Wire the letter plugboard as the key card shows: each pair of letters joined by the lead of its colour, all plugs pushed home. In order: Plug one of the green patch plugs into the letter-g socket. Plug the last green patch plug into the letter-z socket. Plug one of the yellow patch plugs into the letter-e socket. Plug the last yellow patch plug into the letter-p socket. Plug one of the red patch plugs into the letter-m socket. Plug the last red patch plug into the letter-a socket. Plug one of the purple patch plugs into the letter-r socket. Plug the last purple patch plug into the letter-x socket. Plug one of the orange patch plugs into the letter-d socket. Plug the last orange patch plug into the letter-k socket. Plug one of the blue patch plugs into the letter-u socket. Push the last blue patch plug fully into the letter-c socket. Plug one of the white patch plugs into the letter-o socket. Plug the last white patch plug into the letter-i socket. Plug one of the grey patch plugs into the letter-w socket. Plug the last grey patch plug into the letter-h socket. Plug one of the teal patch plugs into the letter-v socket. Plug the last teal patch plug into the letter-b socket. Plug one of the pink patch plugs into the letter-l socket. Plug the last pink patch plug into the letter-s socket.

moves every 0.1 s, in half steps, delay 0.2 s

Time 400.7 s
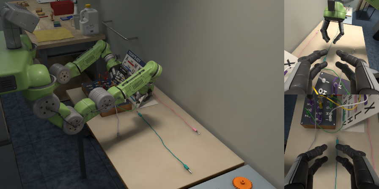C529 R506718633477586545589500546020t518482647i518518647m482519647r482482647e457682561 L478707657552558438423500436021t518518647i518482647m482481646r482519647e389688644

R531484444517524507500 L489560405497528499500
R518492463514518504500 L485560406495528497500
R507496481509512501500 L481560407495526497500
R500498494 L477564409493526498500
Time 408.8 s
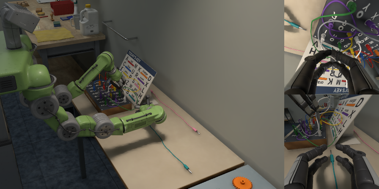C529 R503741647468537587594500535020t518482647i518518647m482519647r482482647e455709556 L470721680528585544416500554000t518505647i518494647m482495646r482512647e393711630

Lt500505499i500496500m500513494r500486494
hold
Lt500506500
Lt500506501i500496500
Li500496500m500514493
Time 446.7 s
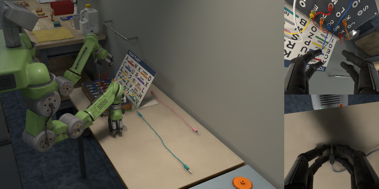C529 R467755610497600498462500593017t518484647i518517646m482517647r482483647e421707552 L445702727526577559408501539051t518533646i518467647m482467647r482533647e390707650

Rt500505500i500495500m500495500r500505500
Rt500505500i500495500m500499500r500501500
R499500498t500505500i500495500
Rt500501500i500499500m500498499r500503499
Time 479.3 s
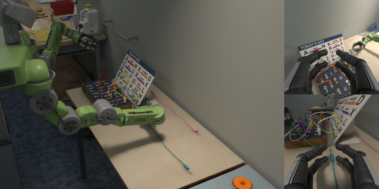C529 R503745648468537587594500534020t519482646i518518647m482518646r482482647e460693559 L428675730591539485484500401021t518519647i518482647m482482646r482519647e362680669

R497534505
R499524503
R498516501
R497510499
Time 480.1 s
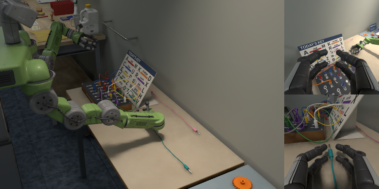C529 R503753650468537587594500534020t519482646i518518647m482518646r482481647e463695562 L428675730591539485484500401021t518519647i518482647m482482646r482519647e362680669

Rt500504500i500495500m500495500r500505500
hold
Rt500504501i500495500m500495500r500506500
Rt500504500i500495500m500495500r500507499
Rt500505500i500495500m500495500r500507499
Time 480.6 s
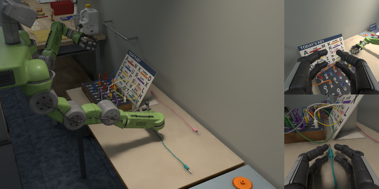C529 R503752650468537587594500534011t519486646i518513647m482514647r482483647e463695562 L428675730591539485484500401021t518519647i518482647m482482646r482519647e363680669

Rt500505500i500495500m500495500r500507499
Rt500505500i500495500m500495500r500507499
Rt500505500i500495500m500495500r500507499
Rm500496500r500508499
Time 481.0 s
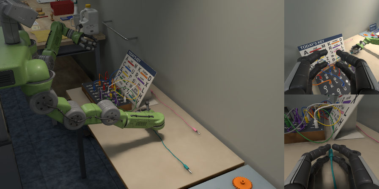C529 R503752650468537587594500534000t519492647i518508647m482508647r482486648e463695562 L428675730591539485484500401021t518519647i518482647m482482646r482519647e362680669

Rt500502499i500496498m500496498r500507498
Rt500506496i500489494m500489494r500513494
Rt500512494i500482490m500482490r500520490
Rt500515492i500478488m500478488r500525487
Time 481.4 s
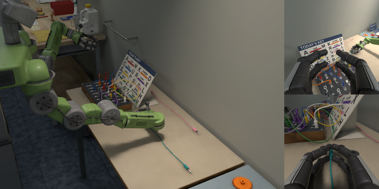C529 R503752650468537587594500534000t519494646i518505646m482506646r482488648e463695562 L428675730591539485484500401021t518519647i518482647m482482646r482519647e363680669

hold
hold
R497492497497498499500
R495478497493494498500e496496501
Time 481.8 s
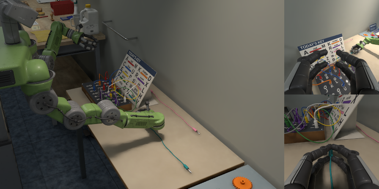C529 R503753650468537587594500534000t519495646i518505646m482505646r482488647e463695562 L428675730591539485484500401021t518519647i518482647m482482646r482519647e363680669

R492452501488488495500e490494503
R484430503482482491500e490490509
R469416508474474485500e490476522
R456412512467468483500e493458538
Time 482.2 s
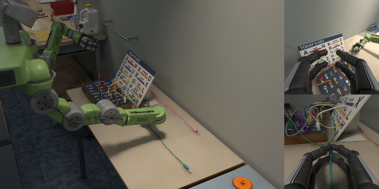C529 R502744651463546581591500542000t519495646i518505646m482505646r482489647e461694562 L428675730591539485484500401021t518519647i518482647m482482646r482519647e362680669

R448416514464464480500e495446550
R445428518465464475500
R443436518468464472500
R439440519470464472500e477434560
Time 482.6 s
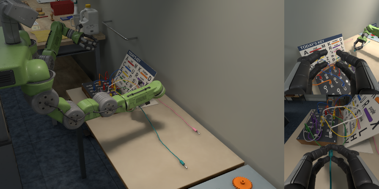C529 R491728654455570556578500563000t519495646i518505646m482505646r482489647e458684571 L428675730591539485484500401021t518519647i518482647m482482646r482519647e362681669

R433446521472462471500e471446560
R432452524474462471500e463450562
R431458526477462467500
R431462526479462467500
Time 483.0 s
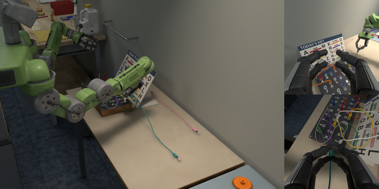C529 R477717659463589525556499583000t519495646i518505646m482505646r482489647e451673583 L428675730591539485484500401021t518519647i518482647m482482646r482519647e362681669

R431468526481462466500
R429470529485462467500
R430474531489460466500
R431476533491458465500
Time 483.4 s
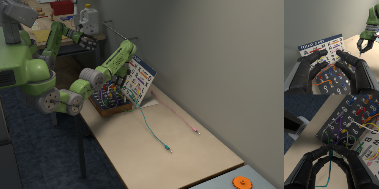C529 R464711664480598507533500594000t519495646i518505646m482505646r482489647e439665594 L428675731591539485484500401021t518519647i518482647m482482646r482519647e362681669

R429482535494458466500
R430486537498458467500
R431490541500458468500
R434494544503456470500
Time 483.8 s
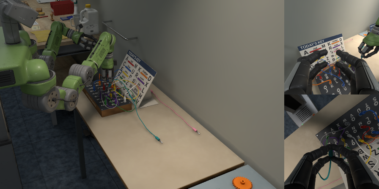C529 R450707673504600500502500600000t519495646i518505646m482505646r482489647e425666601 L428675730591539485484500401021t518519647i518482647m482482646r482519647e363681669

R435500548506454473500
R437508552507454475500
R438518557510452478500
R442528561510452480500
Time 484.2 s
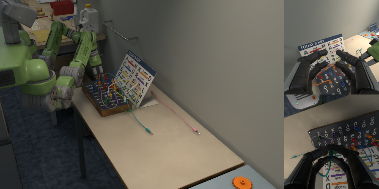C529 R437707684524597507469501595000t519495646i518505646m482505646r482489647e412671606 L428675730591539485484500401021t518519647i518482647m482482646r482519647e363681669

R454538554510460486500
R467544542508470491500
R483542524505482496500
R495532510504492499500
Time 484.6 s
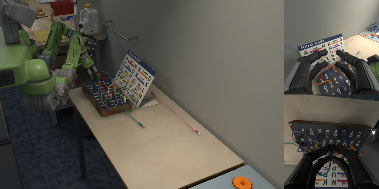C529 R427715697530593520442501582000t519495646i518505646m482505646r482489647e405675608 L428675730591539485484500401021t518519647i518482647m482482646r482519647e363681669

R498518501
hold
hold
hold
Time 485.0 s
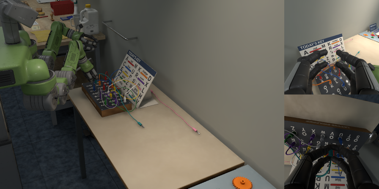C529 R426720699530593522439500580000t519495646i518505646m482506646r482489647e404677608 L428675730591539485484500401021t518519647i518482647m482482646r482519647e363681669

hold
hold
R501498496
R502498493
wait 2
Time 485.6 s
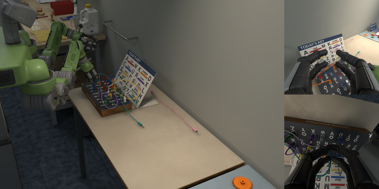C529 R427720698530593523439500580000t519495646i518505646m482506646r482489647e404677608 L428675730591539485484500401021t518519647i518482647m482482646r482519647e363681669

hold
Rt500493501i500504500m500487494r500515494
hold
R499498496t500492501
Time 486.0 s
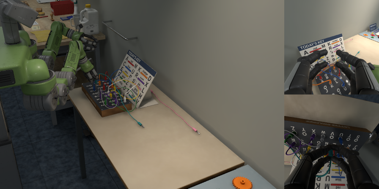C529 R427720698530593523439500580000t519493646i518505646m482506646r482489647e404677608 L428675730591539485484500401021t518519647i518482647m482482646r482519647e363681669

Ri500505500
Rt500498500i500505501
Ri500506501m500490496r500510496
hold
